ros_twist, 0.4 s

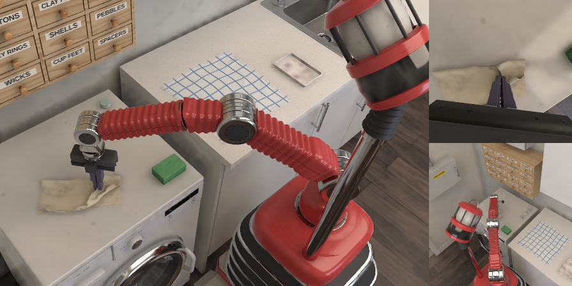R 540 518 874, 1 0 -100, -77 -64 -1, 3. Camera -255 931 2120, 42 -50 -76, -69 -72 10

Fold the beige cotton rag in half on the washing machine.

twist: {linear: {x: -0.016, y: -0.002, z: 0.036}, angular: {x: 0.03, y: -0.25, z: -0.38}}
gripper: {position: 0.006}
